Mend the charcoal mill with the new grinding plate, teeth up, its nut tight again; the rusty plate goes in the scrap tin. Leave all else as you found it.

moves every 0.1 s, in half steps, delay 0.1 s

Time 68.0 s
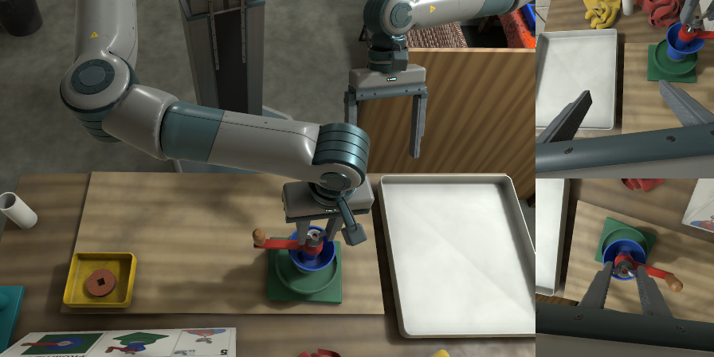C561 R524691322500600500401500486041e443629350 L559688361509581441401500485115e630635438

R497498503
hold
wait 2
R499502501
R497506500
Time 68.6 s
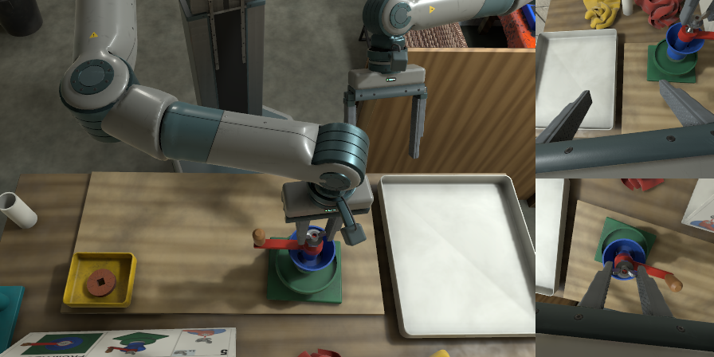C561 R524692322500600500401500486041e443629350 L559688361509581441401500485115e629635437

R497510500
R499512501
R499512501
R499512501
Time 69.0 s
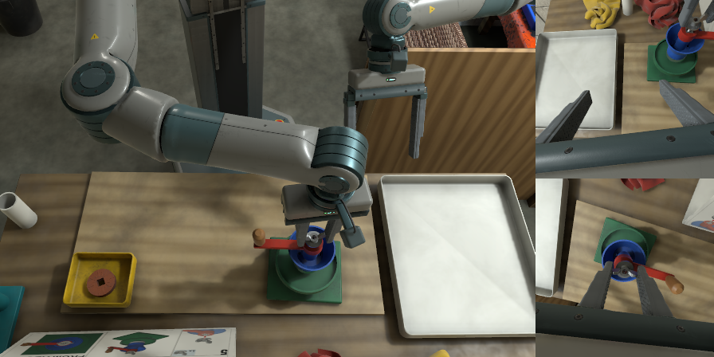C561 R524693322500600500401500486041e443630350 L559688361509581441401500485115e629635437

R499510501
R497508503
hold
hold
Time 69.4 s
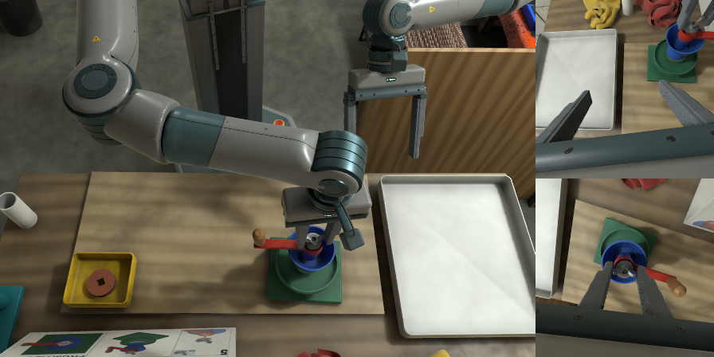C561 R524695322500600500401500486041e443631350 L559688361509581441401500485115e629635437

hold
R499498501
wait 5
R499498501503510500500
R497500503503524500500
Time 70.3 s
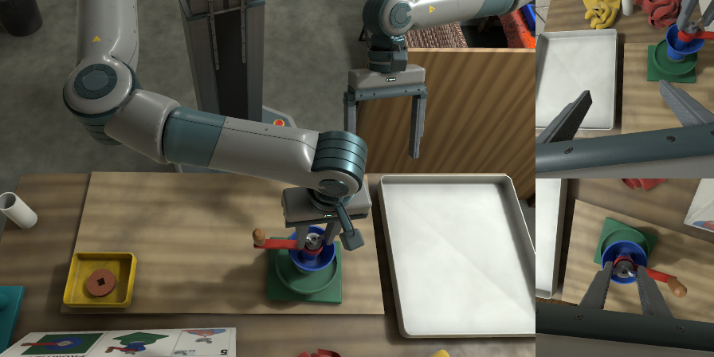C561 R524695322500600500401500487041e444631350 L559688361509581441401500485115e629635437

R497500503503550500500
R497502503500572500500
R497502503500592500500
R497502503500602500500
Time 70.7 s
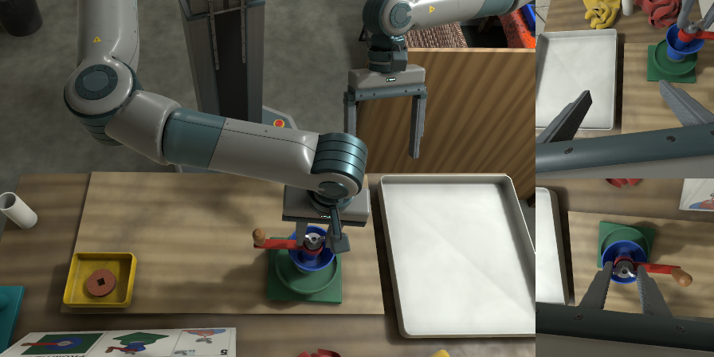C561 R524695322500600500401500513041e444631350 L559688361509581441401500485115e629635437

R497502503500604500500
R497502503500600500500
R497502503500582500500
R497502503500560500500
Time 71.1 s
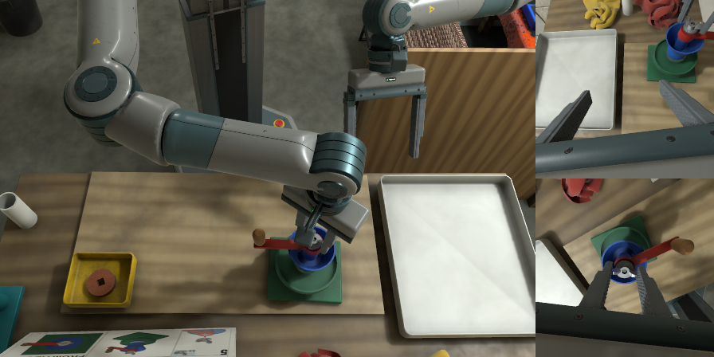C561 R524696322500600500423500564041e443632350 L559688361509581441401500485115e629635437

R497502503500536500500
hold
hold
hold
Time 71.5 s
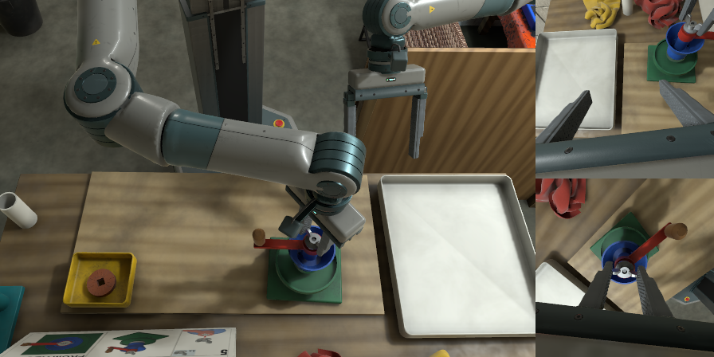C561 R524696322500600500438500578041e443633350 L559688361509581441401500485115e629635437

hold
R500502503500500500514
R500502503500500500511
hold
hold
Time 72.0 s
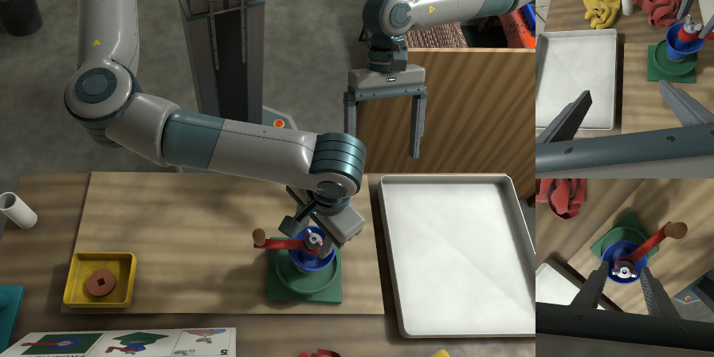C561 R524696322500600501438500579052e443633351 L559688361509581441401500485115e629635437

R494498500
R481492494
R472488483
R481484461
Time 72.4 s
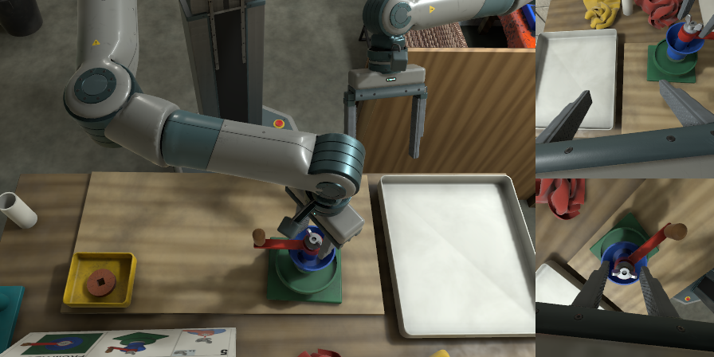C561 R522695321500600500438500579052e442633350 L559688361509581441401500485115e629635437

R501486449
R514490470
R520494508500498500500
R528496537499492501500
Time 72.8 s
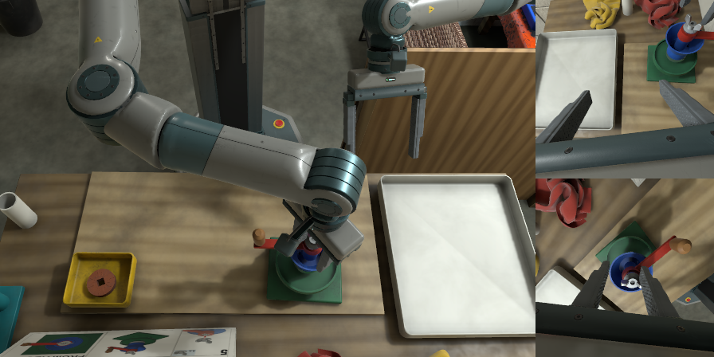C561 R523694316500600501438499579052e446631351 L559688361509581441401500485115e629635437

R537496548500486500500
R550496540500480500500
R559496527500478500500
R555498505500478500500
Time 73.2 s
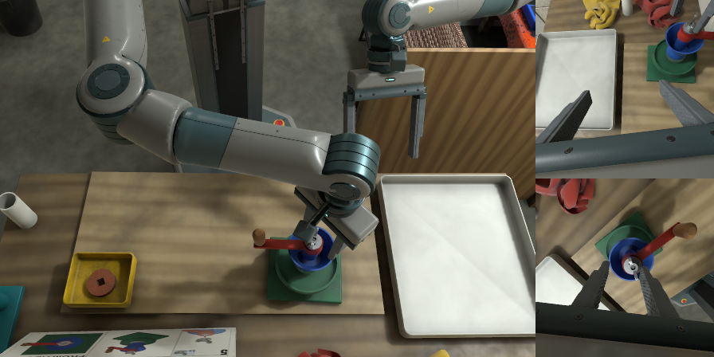C561 R528694321499600500432499574052e448631351 L559688361509581441401500485115e629635437

R545500484501478499500
R523500467500478497500
R504500455500478497500
R483500454499478499500
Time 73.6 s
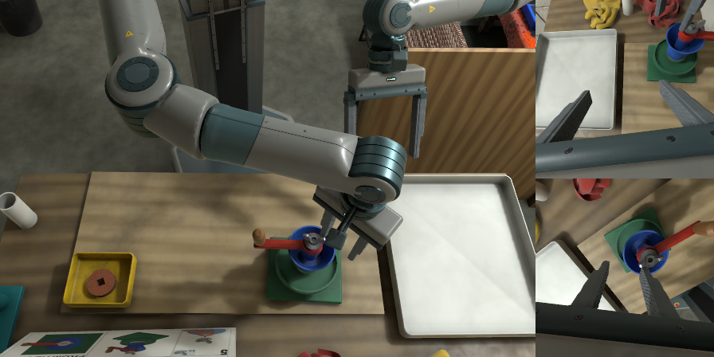C561 R536694319499600501424499565052e457630353 L559688361509581441401500485115e629635437

R466500458499478499500
R455498472499478499500
R447498489499478499500
R454498515500478500500
